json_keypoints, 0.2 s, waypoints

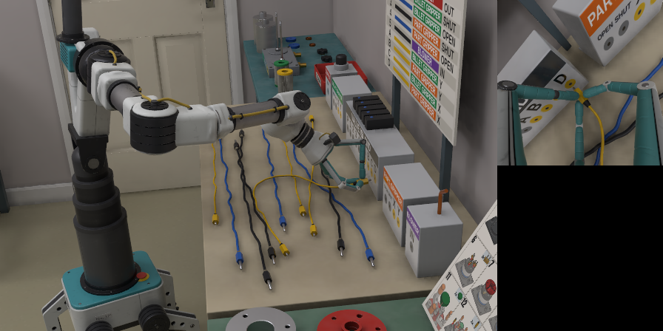R 591 -597 31, 66 -35 -67, -72 -2 -70, 11, tips 0 -9 165, 12 6 166, -12 5 167. Base. Camera -250 -1905 877, 33 83 -45, 91 -40 -6
{"arm": {"points": [512.3, -555.7, 111.1, 602.3, -597.2, 41.7, 580.2, -597.6, 20.2], "thumb": [0.0, -8.8, 164.8], "index": [11.8, 5.7, 166.4], "middle": [-12.4, 5.2, 166.6]}, "base": [0.0, 0.0, 0.000]}

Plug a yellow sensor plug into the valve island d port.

{"arm": {"points": [518.8, -558.1, 111.7, 604.7, -599.4, 38.1, 590.3, -599.9, 24.2], "thumb": [0.0, -8.8, 165.3], "index": [6.3, 3.8, 163.5], "middle": [-6.2, 3.8, 163.6]}, "base": [0.0, 0.1, 0.000]}
